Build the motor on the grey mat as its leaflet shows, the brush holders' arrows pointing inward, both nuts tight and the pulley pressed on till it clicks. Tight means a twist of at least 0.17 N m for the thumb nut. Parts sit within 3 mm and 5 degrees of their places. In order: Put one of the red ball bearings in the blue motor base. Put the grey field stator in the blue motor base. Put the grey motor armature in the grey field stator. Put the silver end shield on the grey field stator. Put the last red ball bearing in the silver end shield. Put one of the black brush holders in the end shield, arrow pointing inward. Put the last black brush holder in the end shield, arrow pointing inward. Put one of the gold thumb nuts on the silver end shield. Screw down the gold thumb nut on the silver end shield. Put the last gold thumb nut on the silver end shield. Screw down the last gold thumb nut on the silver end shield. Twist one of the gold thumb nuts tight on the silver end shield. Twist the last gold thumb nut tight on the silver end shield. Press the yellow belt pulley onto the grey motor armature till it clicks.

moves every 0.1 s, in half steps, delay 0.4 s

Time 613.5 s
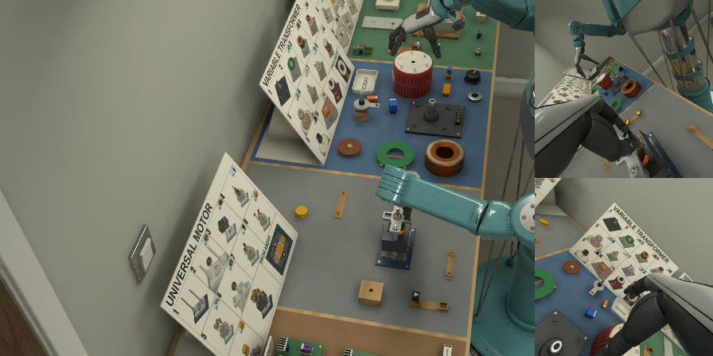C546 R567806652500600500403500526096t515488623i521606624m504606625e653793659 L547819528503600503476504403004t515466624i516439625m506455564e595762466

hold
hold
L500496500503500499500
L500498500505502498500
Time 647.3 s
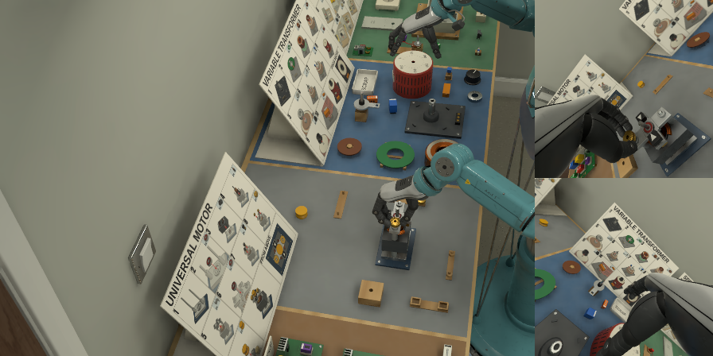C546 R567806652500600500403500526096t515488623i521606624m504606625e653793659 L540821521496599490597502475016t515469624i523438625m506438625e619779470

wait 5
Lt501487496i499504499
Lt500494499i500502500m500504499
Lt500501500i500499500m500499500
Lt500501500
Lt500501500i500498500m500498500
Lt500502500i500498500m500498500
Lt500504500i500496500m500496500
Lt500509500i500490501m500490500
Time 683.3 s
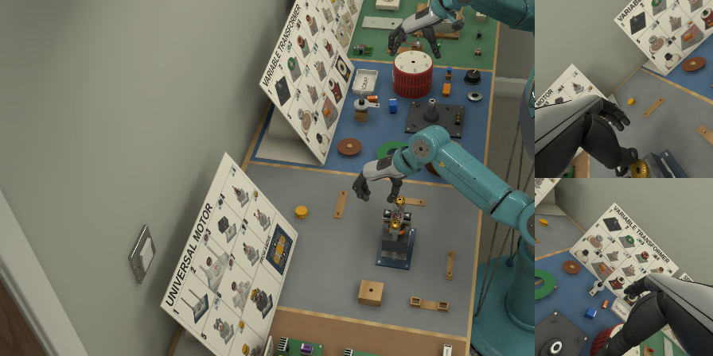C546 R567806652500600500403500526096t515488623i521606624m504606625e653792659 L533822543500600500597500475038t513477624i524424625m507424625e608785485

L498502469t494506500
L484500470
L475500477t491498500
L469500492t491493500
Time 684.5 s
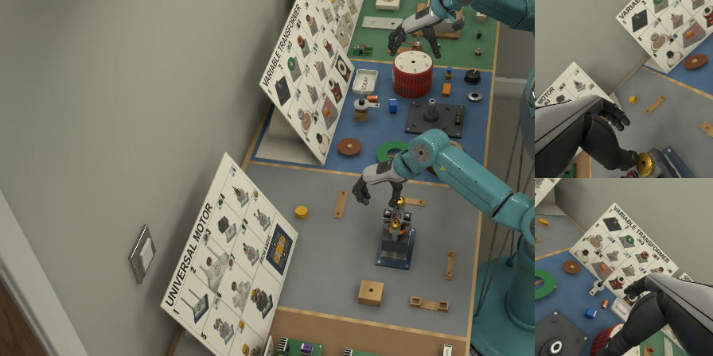C546 R567806652500600500403500526096t515488623i521606624m504606625e653792659 L532823540500600500597500475041t509480624i524424625m507424625e608784483

L524504479t502510501
L512504470t498511501
L499504465t495510501
L490502470t493507500
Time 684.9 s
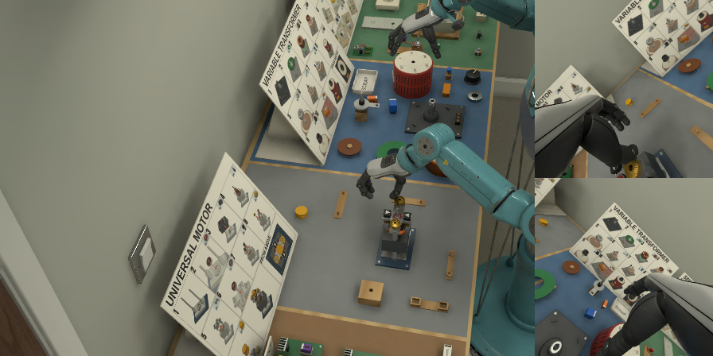C546 R567806652500600500403500526096t515488623i521606624m504606625e653792659 L536822544500600500597500475035t516474623i524424625m507424625e609785485

Lt491501500
L495500491t491496500
Lt495493500
Lt498492500
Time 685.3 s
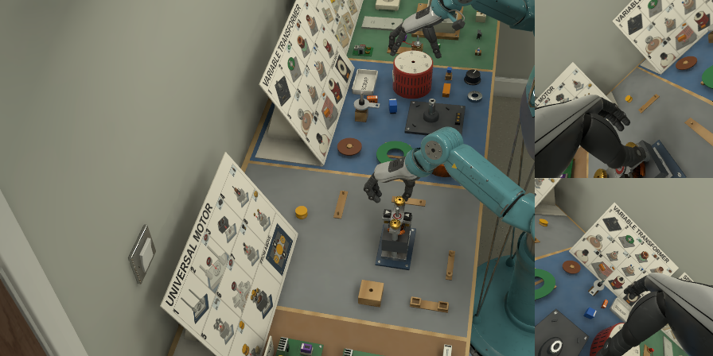C546 R567806652500600500403500526096t515488623i521606624m504606625e653792659 L539823540501600500597500475047t522487625i524424625m507424625e612784481

Lt500492499
L496500498t501493499
L493500497t503493499
L489500495t504494500
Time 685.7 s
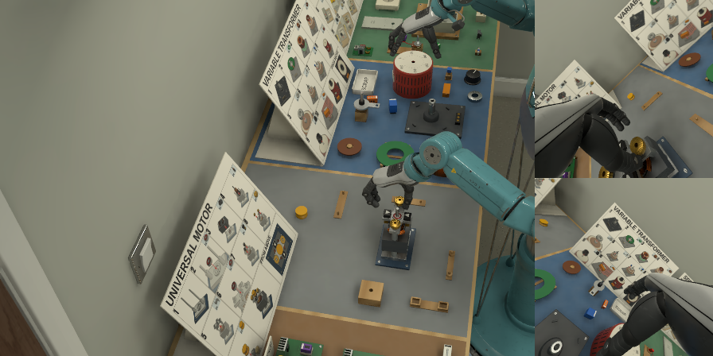C546 R567806652500600500403500526096t515488623i521606624m504606625e653793659 L538823537500600500597499475050t512489625i524424625m507424625e612783479

L488500497t505494500
L487500499
L488500504t505497500
L489500506
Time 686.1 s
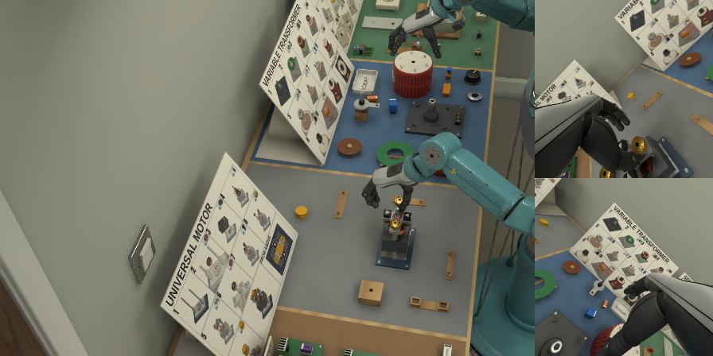C546 R567806652500600500403500526096t515488623i521606624m504606625e653792659 L538823537500600500597500475045t511484624i524424625m507424625e612783479

L489500506t504498500
L492500510t505499500
L494500510t504501500
L495500511
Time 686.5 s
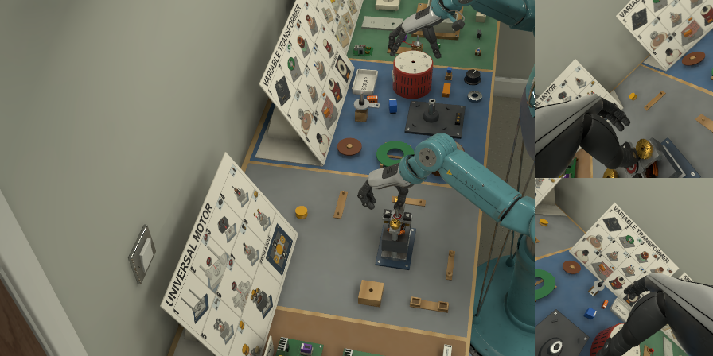C546 R567806652500600500403500526096t515488623i521606624m504606625e653792659 L535823536500600500597500475041t513481624i524424625m507424625e611783479

L497500514t504503501
L499502513
L502502512t503504501
L506502513t503504500
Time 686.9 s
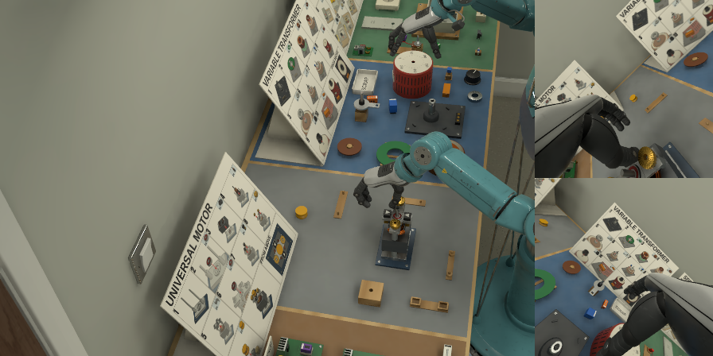C546 R567806652500600500403500526096t515488623i521606624m504606625e653792659 L533823537500600500597500475040t515479624i524424625m507424625e609783481

L507502514t502505500
L508502512t501506500
L509502510
L510502508t500507500
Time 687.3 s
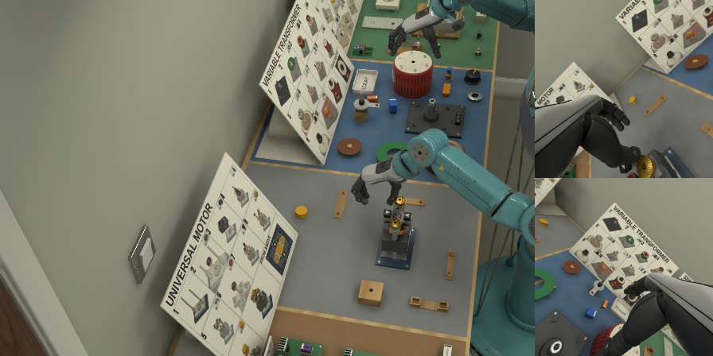C546 R567806652500600500403500526096t515488623i521606624m504606625e653792659 L532823540500600500597500475040t516479624i524424625m507424625e608784483

L513502505
L514502503t499506501
L514502502t498507501
L513502499t497506501
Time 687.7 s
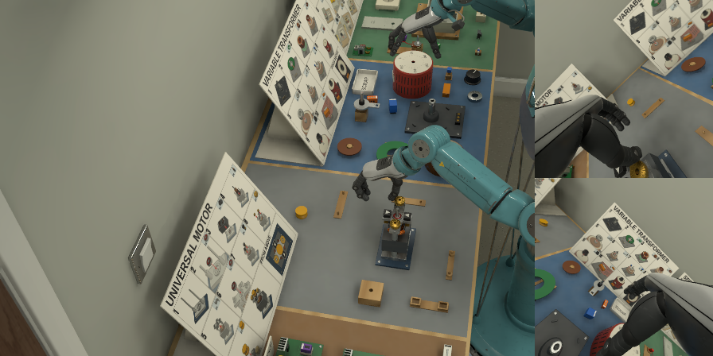C546 R567806652500600500403500526096t515488623i521606624m504606625e653792659 L533823543500600500597500475042t518481624i524424625m507424625e608785485

L514502497t496505500
L514504493
L513502490t495504500
L511502489
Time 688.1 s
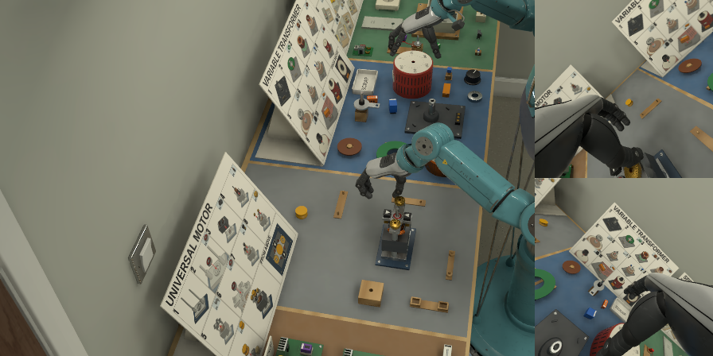C546 R567806652500600500403500526096t515488623i521606624m504606625e653792659 L535822544500600500597500475044t518483625i524424625m507424625e609786485

L507500488t495502500
L504500484t494501499
L502500486t494499499
L500500489t494497499
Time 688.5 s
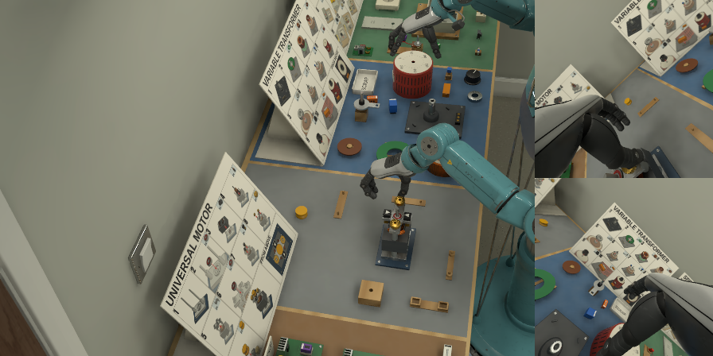C546 R567806652500600500403500526096t515488623i521606624m504606625e653792659 L538823544500600500597500475046t518485625i524424625m507424625e611786484

Lt494496499
Lt494495499
Lt493495499
Lt493494499
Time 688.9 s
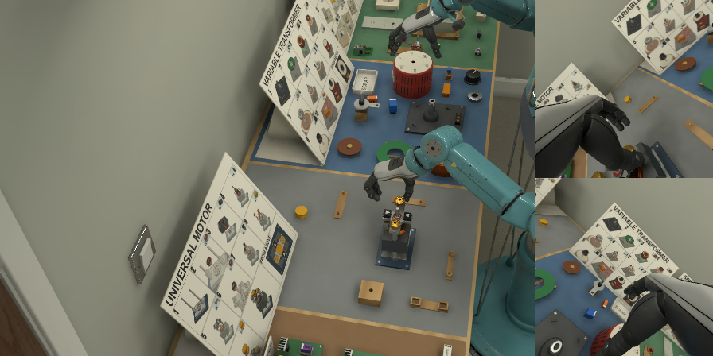C546 R567806652500600500403500526096t515488623i521606624m504606625e653792659 L539823542501600500597500475049t517488625i524424625m507424625e612785482

hold
L496494494t496498500i500504500m500504500
L497476492499498502500t498499500i500505500m500505500
L497460490499492502500t498498500i499500500m500501500
L502460490500480500500t499492499i499500499m500500499e492500503
L510470491500472500500t500490499i499502499m500502499
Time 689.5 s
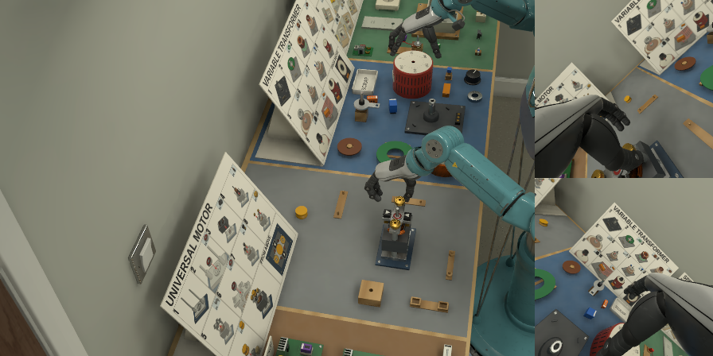C546 R567806652500600500403500526096t515488623i521606624m504606625e653792659 L540823542501600500597499475047t516486624i524424625m507424625e612785482

L513482490500468500500t501491499i500504499m500503499
L513496490498466499500t500499501i501501501m500502501
L513514490498466499500t500501501i501498501m500500501
L510532491497472501500t500494499i500502500m500503499
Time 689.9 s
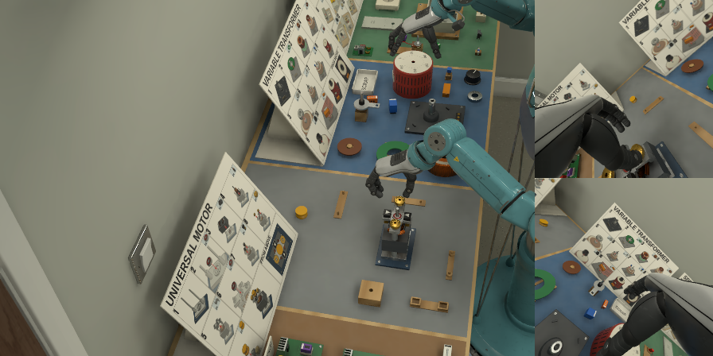C546 R567806652500600500403500526096t515488623i521606624m504606625e653793659 L540817540500600500598500483042t515484624i523427625m507427625e611785482

L507540494500482500500t500499500i499500500m500501500
L503536497500492500500i500501500m500499500
L503522499m500499501
hold
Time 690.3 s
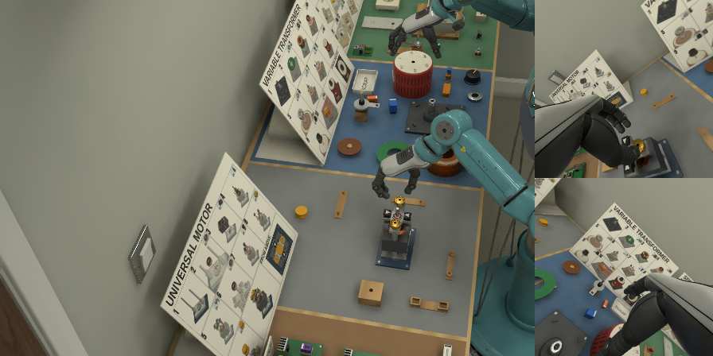C546 R567806652500600500403500526096t515488623i521606624m504606625e653793659 L542816538500600500600500507034t515478624i524428625m507429625e614788487

hold
hold
hold
L499500502
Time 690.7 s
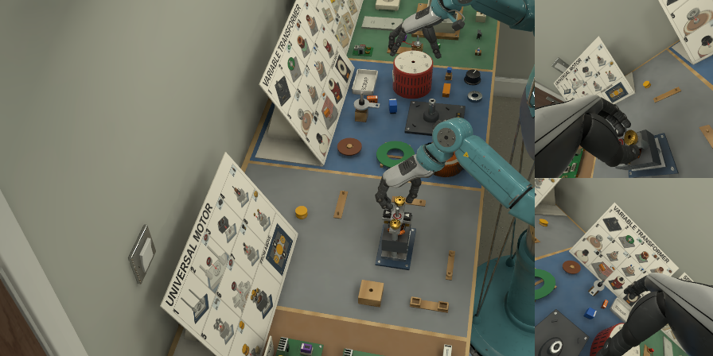C546 R567806652500600500403500526096t515488623i521606624m504606625e653793659 L544822537500600500599500515032t515477624i524429625m507430625e618790489

L500500506
hold
L501500503
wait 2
Lt500495500i500504500m500505500
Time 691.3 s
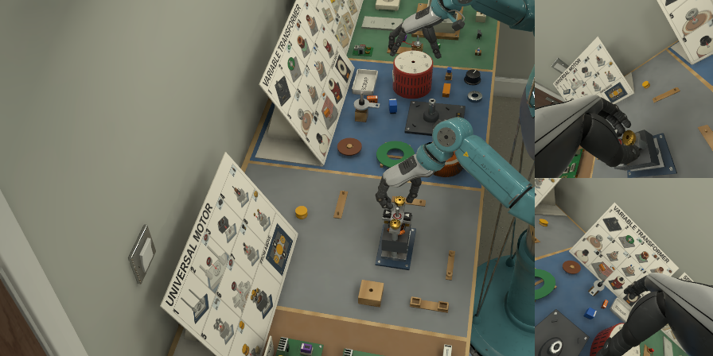C546 R567806652500600500403500526096t515488623i521606624m504606625e653793659 L544823538500600500599500515032t515477624i524430625m507430625e617790489

hold
Lt500495500i500505500m500505500
Lt500496500i500505500m500506500
Lt500501500i500505500m500505500
Lt500501500i500505500m500506500
Li500505500m500501499
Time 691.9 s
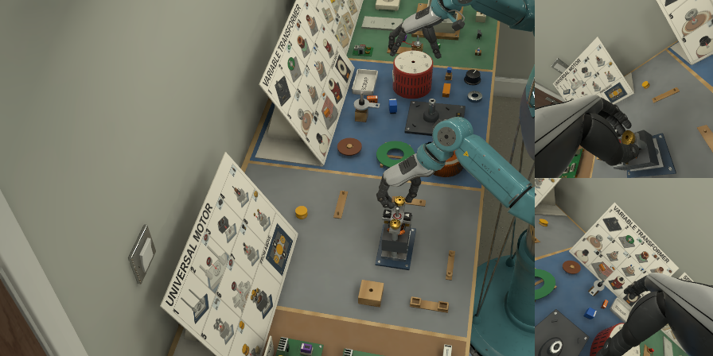C546 R567806652500600500403500526096t515488623i521606624m504606625e653793659 L544823538500600500599500515026t515474624i524432625m507433625e617790489

Li500505500
L500500500500514500500t500498500i500501500m500503499
L500500500500538500500t501485496i498506497m499509497
L502500501500556500500t502475492i498511496m499513495
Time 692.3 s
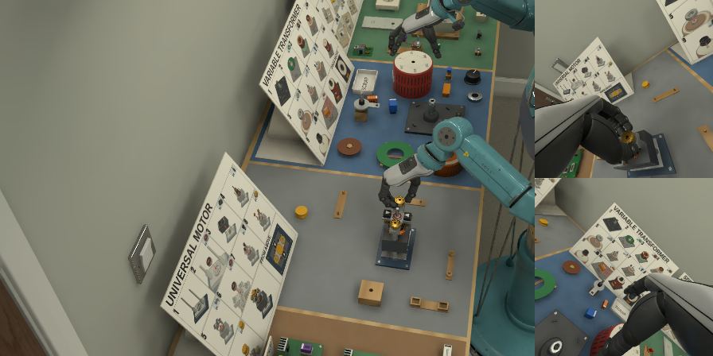C546 R567806652500600500403500526096t515488623i521606624m504606625e653793659 L544823538500600500599500515020t515473625i524438625m507438626e617790489

L502500501500562500500t502475491i498511495m499512494
L500500500500562500500t501473490i498513495m499513494
L500500500502562501500t502471488i497515494m499515493
L500498500503564499500t502468486i497516493m499516492
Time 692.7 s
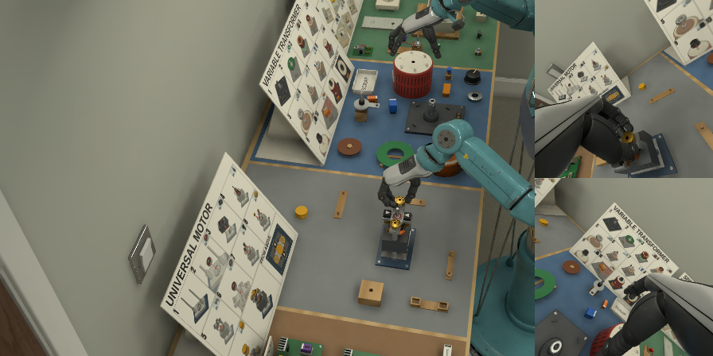C546 R567806652500600500403500526096t515488623i521606624m504606625e653793659 L544823538500600499600500503017t516472624i524440625m507440625e617788485

L500498500501564498500
L498500499500562500500t500469487i496515494
L498500499500562500500m501516492
L498498499502548501500
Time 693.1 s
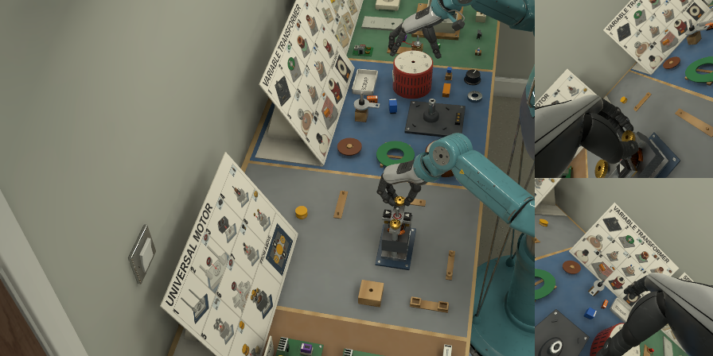C546 R567806652500600500403500526096t515488623i521606624m504606625e653793659 L544823538499600499591500459014t517470624i525441625m506441625e613779473

L498498499502524501500t497470486i496516493
L498498499500508500500
Lt495470486m500515492
hold
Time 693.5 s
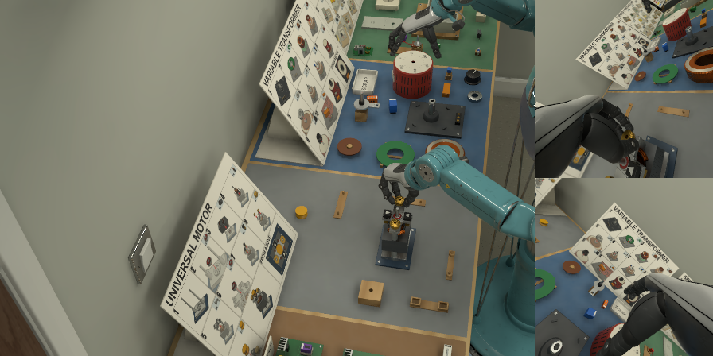C546 R567806652500600500403500526096t515488623i521606624m504606625e653793659 L544823538499600499563500422012t520469624i524441625m504442625e605768465

Lt494470487
hold
Lt496484495i499509497m500508497
Lt501500500i500500501m500501500
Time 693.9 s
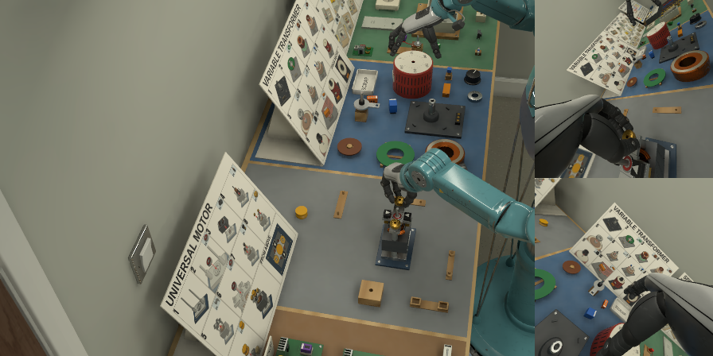C546 R567806652500600500403500526096t515488623i521606624m504606625e653793659 L544823538499600500554500416013t520469623i524440625m505442625e604766464

Lt500501500i500499500m500499500
L500500500t500501500i499498500m500498500
Lt499501499i499498499m500498499
Lt499502499i499498499m500497499
Lt497506500i500492500m501490500
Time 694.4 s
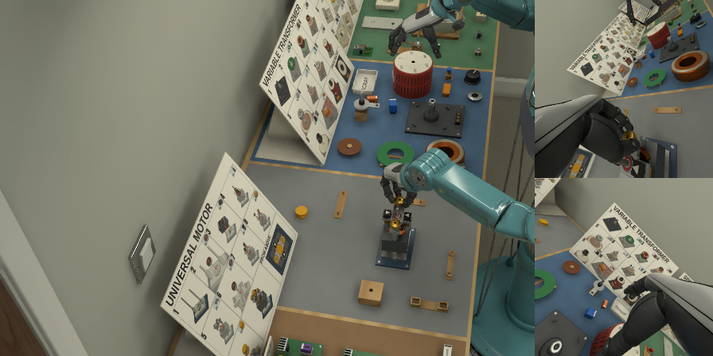C546 R567806652500600500403500526096t515488623i521606624m504606625e653793659 L544823538499600500554501416015t521471624i525439626m505441625e604766464

Lt495506500i500493500
Lt495503501
Lt497500501i500499500m501498500
hold
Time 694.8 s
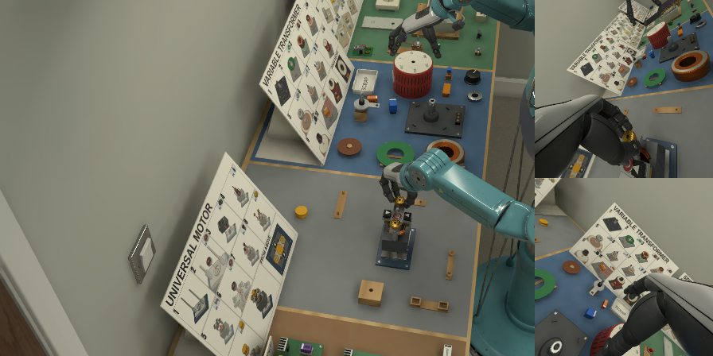C546 R567806652500600500403500526096t515488623i521606624m504606625e653793659 L544823538499600500554500416021t521473623i524436625m505438624e603766464

Lt499499500
hold
hold
L500500500500460500500
L502502501500420500500
